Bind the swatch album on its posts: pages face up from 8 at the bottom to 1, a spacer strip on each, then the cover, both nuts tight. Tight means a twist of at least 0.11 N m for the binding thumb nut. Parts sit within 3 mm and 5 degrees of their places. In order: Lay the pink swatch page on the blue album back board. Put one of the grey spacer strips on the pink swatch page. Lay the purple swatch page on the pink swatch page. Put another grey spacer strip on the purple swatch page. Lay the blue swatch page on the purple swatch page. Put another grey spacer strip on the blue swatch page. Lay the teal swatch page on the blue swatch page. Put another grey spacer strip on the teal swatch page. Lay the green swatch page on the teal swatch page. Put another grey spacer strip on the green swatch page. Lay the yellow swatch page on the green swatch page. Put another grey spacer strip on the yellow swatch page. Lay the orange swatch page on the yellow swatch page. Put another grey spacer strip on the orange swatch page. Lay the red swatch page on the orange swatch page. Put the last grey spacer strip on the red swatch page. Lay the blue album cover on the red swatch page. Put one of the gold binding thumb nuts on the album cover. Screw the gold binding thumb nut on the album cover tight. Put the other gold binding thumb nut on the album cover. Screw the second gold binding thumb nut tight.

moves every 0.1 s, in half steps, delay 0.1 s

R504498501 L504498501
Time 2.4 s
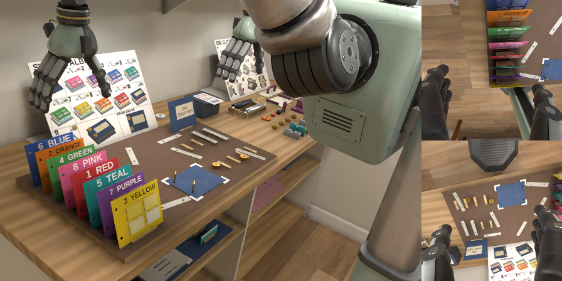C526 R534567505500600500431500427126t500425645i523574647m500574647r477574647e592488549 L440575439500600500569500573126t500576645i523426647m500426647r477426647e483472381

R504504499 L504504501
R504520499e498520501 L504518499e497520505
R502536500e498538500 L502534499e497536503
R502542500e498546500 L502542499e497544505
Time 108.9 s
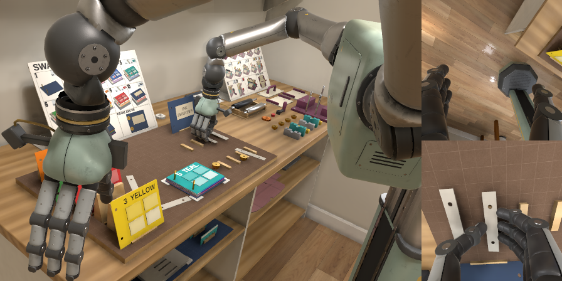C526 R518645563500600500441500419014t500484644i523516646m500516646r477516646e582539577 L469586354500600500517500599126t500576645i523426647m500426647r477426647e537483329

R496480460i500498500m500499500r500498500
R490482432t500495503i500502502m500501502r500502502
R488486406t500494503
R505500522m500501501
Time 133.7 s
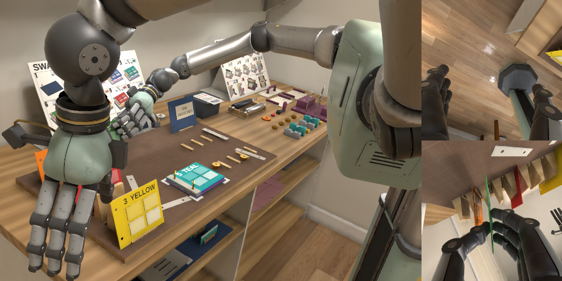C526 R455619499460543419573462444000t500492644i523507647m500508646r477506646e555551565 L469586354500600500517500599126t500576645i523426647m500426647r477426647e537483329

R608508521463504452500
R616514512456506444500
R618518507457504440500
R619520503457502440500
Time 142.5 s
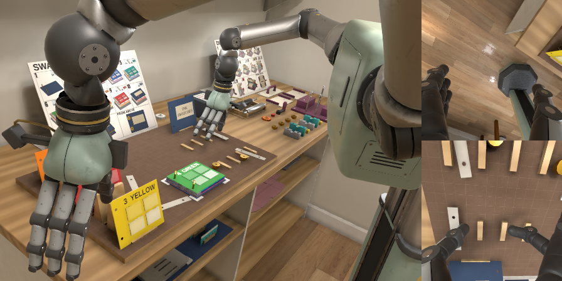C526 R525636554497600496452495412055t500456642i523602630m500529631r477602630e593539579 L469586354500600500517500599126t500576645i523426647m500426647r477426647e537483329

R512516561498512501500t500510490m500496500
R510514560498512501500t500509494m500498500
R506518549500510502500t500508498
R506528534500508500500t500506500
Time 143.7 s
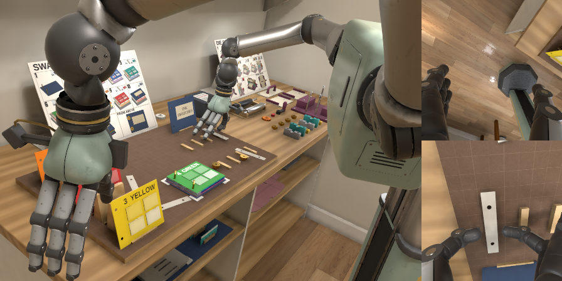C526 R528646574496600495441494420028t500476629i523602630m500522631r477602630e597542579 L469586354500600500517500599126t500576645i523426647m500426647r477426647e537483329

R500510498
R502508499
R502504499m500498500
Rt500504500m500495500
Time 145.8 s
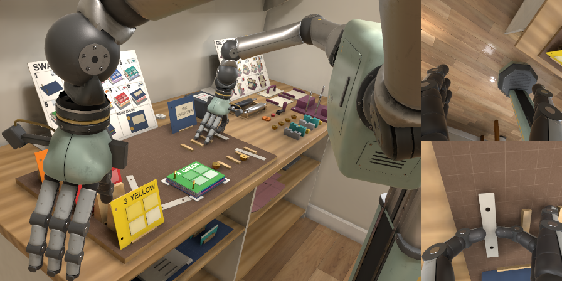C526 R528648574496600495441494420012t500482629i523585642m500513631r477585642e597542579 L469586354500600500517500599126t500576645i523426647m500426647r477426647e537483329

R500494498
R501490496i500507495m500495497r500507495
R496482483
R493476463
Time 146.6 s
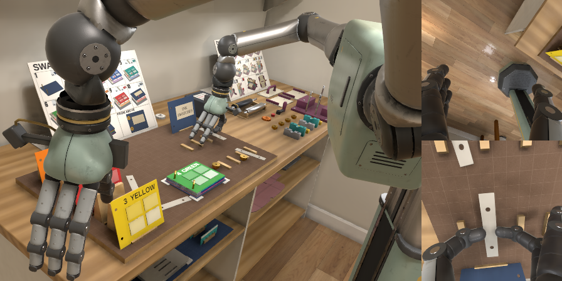C526 R523642557497600496441495420012t500482629i523593637m500513631r477593637e592541579 L470586354500600500517500599126t500576645i523426647m500426647r477426647e537483329

R471480386502500499500
R472482382502500499500
R472482380500500498500e398482462
R473486378500500498500e391482450
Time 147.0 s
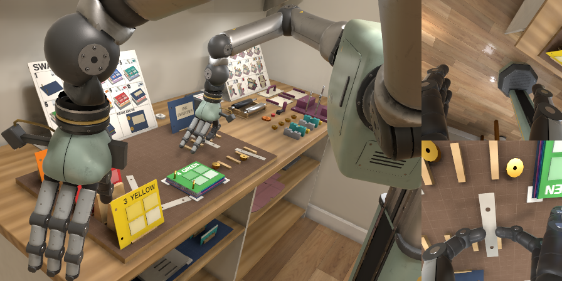C526 R516638531498600498441497420012t500482629i523593637m500513631r477594637e574538575 L469586354500600500517500599126t500576645i523426647m500426647r477426647e537483329

R473486378502500499500e391486442
R474488380502500499500e395492433
R472492380500500498500e399498426
R474496382500500498500e404502414
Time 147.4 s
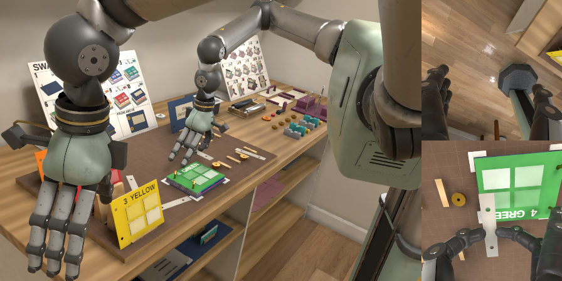C526 R510636505500600500441500419012t500482629i523593637m500513631r477594637e551534562 L469587354500600500517500599126t500576645i523426647m500426647r477426647e537483329

R476500389500500498500e416502415
R478502404
R483502428500500500500
R491508461
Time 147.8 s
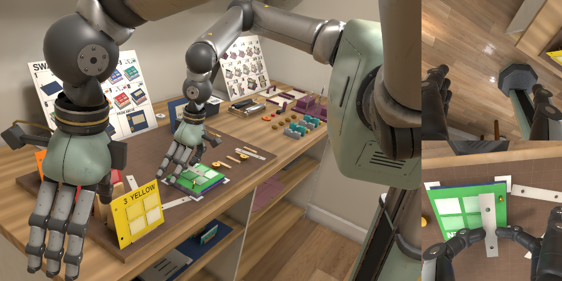C526 R504636481501600501441502420012t500482629i523593637m500513631r477594637e532534544 L469587353500600500517500599126t500576645i523426647m500426647r477426647e537483329

R498506483
R500506498
hold
hold
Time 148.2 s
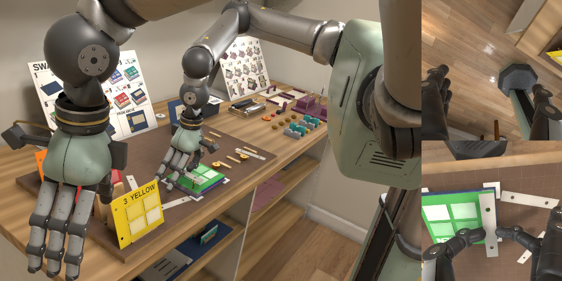C526 R503637478501600501441502420012t500482629i523593637m500513631r477594637e529536539 L469586354500600500517500599126t500576645i523426647m500426647r477426647e537483329

hold
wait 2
R503498503
hold
hold
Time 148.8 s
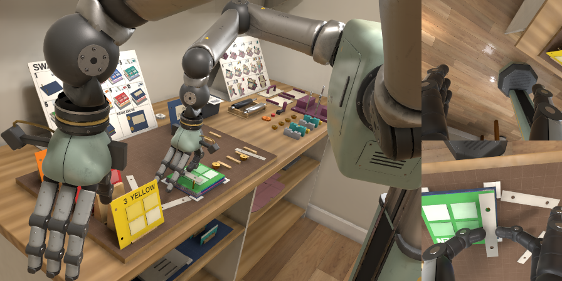C526 R503637478501600501441502420012t500482629i523593637m500513631r477594637e529536539 L469587353500600500517500599126t500576645i523426647m500426647r477426647e537483329

hold
R502504500502500500500
R502506500
R502508500
R501506502
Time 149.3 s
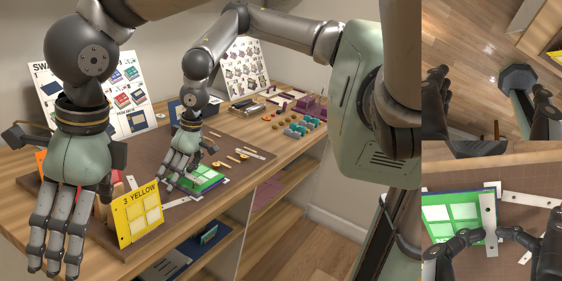C526 R503638478501600502441502420012t500482629i523593637m500513631r477594637e528537539 L469587353500600500517500599126t500576645i523426647m500426647r477426647e537483329

R501504502
R501502502
hold
hold
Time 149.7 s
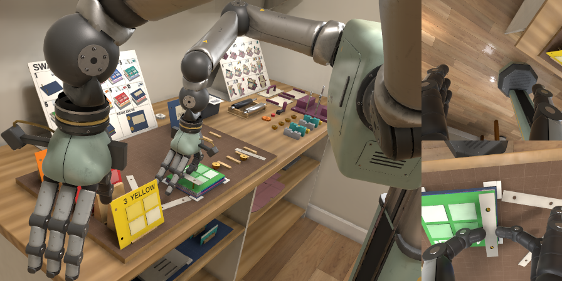C526 R503640478501600502441502420012t500482629i523593637m500513631r477594637e528537539 L469587353500600500517500599126t500576645i523426647m500426647r477426647e537483329

R504506501
R504512501500500502500
R501518502
R501520502
R501516502
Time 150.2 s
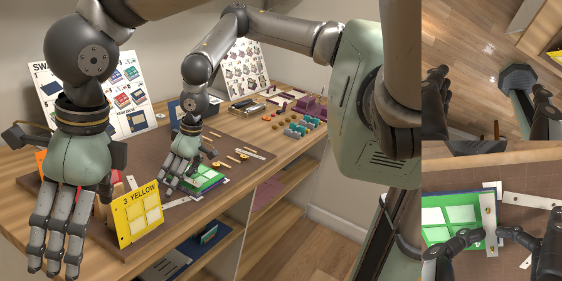C526 R503642478500600502441502420012t500482629i523593637m500513631r477594637e528539539 L469587353500600500517500599126t500576645i523426647m500426647r477426647e537483329

R501512502t500502499m500496498
Rt500501499i500501500m500499499r500501500
R502500500t500499500m500501500
hold
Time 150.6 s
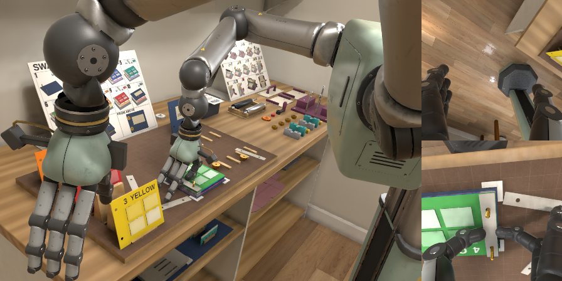C526 R503645478501600502441502420013t500482629i523593637m500513630r477594637e528541538 L469587353500600500517500599126t500576645i523426647m500426647r477426647e537483329

Rt500498500i500500501m500501500r500500501
Rt500498500m500502500r500500501
Rt500496500i500502499m500505500r500502499
Rt500494500i500505496m500508500r500505496
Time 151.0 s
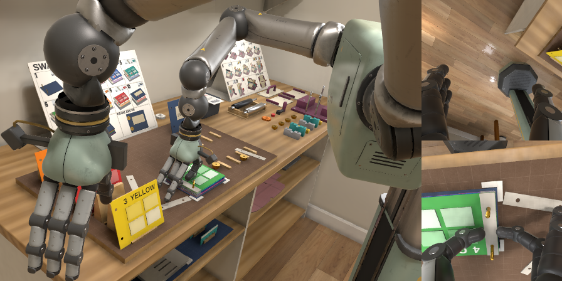C526 R503645478500600502441502420015t500481629i523594637m500514630r477594637e528541538 L469587353500600500517500599126t500576645i523426647m500426647r477426647e537483329

Rt500491501i500505496m500510500r500507494
Ri500506495m500508500r500506495
Rt500496500i500505496r500505496
Ri500504496
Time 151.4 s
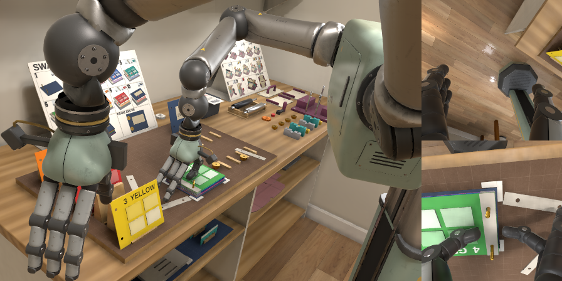C526 R503645478500600502441502420032t500474629i523598633m500524631r477599632e528541538 L469587353500600500517500599126t500576645i523426647m500426647r477426647e537483329

hold
Ri500503498
Ri500502498r500501499
R502490500i500504497
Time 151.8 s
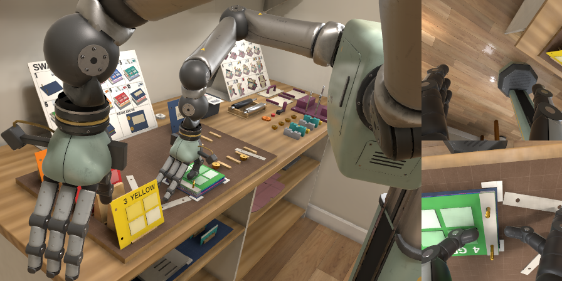C526 R503645478500600502441502420035t500472629i523599632m500526631r477601630e528541538 L469587353500600500517500599126t500576645i523426647m500426647r477426647e537483329

R502478500
R501460502i500501499r500502498e504474507
R503446505498502500500e508460508
R503448503i500501499e507454506
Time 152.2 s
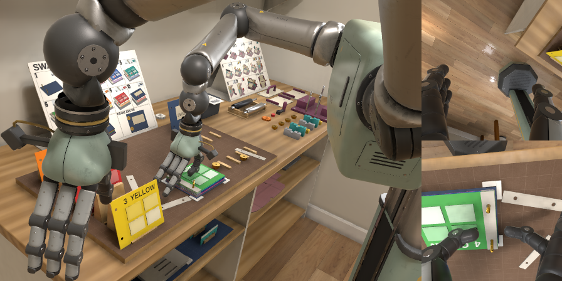C526 R503640478500600502441501420036t500472629i523602630m500526631r477601631e528538539 L469587353500600500517500599126t500576645i523426647m500426647r477426647e537483329

R504460501498500501500e505456497
R504478501i500503497
hold
hold
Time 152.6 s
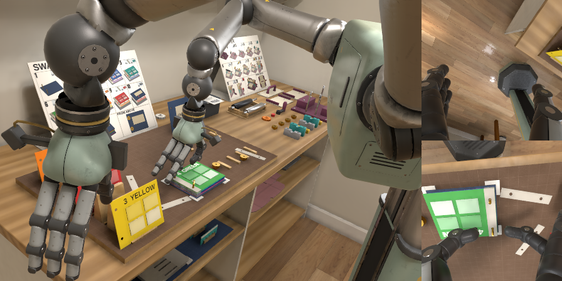C526 R503632478500600500440500420036t500472629i523601631m500526631r477601631e530529540 L469587353500600500517500599126t500576645i523426647m500426647r477426647e537483329

hold
hold
Rt500495506i500499501m500506506r500498501
Rt500482514i500491506m500521514r500490507
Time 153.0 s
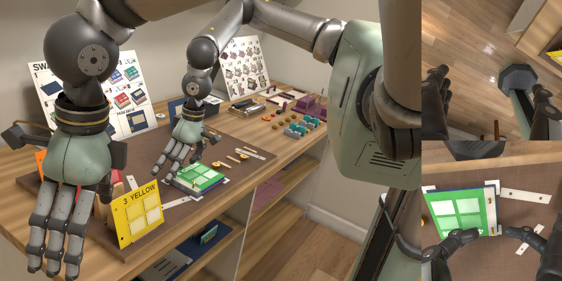C526 R503632479500600500440500420036t500472629i523601631m500526631r477601631e530529540 L469587353500600500517500599126t500576645i523426647m500426647r477426647e537483329

Rt500466517i500481512m500537516r500481512
Rt500459511i500480512m500540510r500483510
Rt500472504i500482509r500485506
Rt500481498m500513499
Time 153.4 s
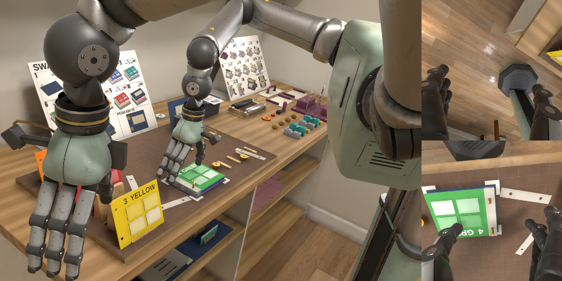C526 R503632479500600500440500420113t500437647i523582643m500567648r477578646e530529540 L469587353500600500517500599126t500576645i523426647m500426647r477426647e537483329

Rt500492498
Rr500501499
R502498500t500501500i500497501m500499500r500499500
R500496498498494501500t500506500i500494501m500495500r500496500
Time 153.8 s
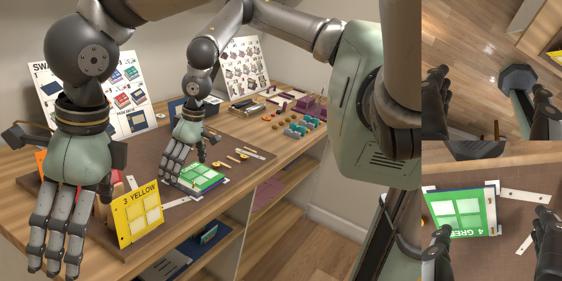C526 R503632479500600500440500420126t500425645i523574646m500574647r477574647e530529540 L469587353500600500517500599126t500576645i523426647m500426647r477426647e537483329

R499494494492488506500t500509500i500491500m500492500r500492500
R497494487485480511500t500510500i500489500m500490500r500490500
R496492484480470514500t500509499i500490499m500490499r500490499
R494490482477466517500t500508499i500490499m500490499r500489499
